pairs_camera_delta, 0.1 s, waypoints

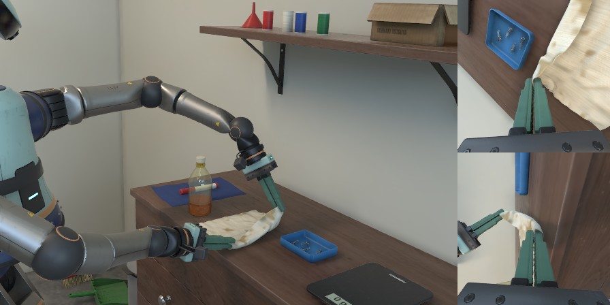R 0 221 1281, 73 12 67, -27 96 12, 2. L 133 145 1376, 44 90 1, -80 39 45, 2. Camera 581, 3 -96 -28

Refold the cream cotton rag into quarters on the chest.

R: position x=+0 y=+2 z=+0 rotation rx=-0.2 ry=+0.1 rz=+0.5 grip=-2 | L: position x=+8 y=+1 z=+4 rotation rx=+1.3 ry=+11.4 rz=+3.6 grip=-2
